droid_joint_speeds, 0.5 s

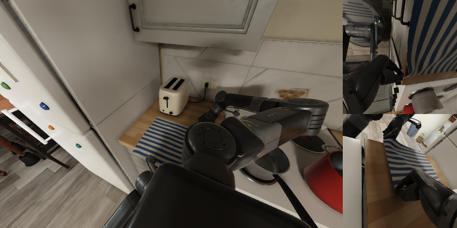R joints 91 137 -113 95 125 -78 -104, 14 -563 20, -7 5 -100, 62 79 0, 0, tips 13 42 124, 20 51 126, 7 45 63, -10 43 56, -22 42 51. L joints 37 -12 -93 97 -118 65 -34, 22 -296 12, -70 -70 -15, -10 -11 99, 0, tips 10 -45 125, 17 -53 126, 6 -45 63, -10 -43 56, -22 -42 51. Torso joints 378. Camera 22 -81 563, 31 -68 -67, -91 -41 0

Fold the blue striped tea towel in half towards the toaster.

[-0.10, -0.01, 0.15, 0.14, 0.03, 0.10, 0.36, 1.00, 0.000, 0.000, 0.000, 0.000, 0.000, 0.000, 0.000, 0.000, 0.000, 0.000, 0.000, 0.000, 0.000, 0.000, 0.000, 0.03, -0.03, 0.16, 0.03, 0.14, 0.22, 0.44, 1.00, 0.000, 0.000, 0.000, 0.000, 0.000, 0.000, 0.000, 0.000, 0.000, 0.000, 0.000, 0.000, 0.000, 0.000, 0.000, 0.000]
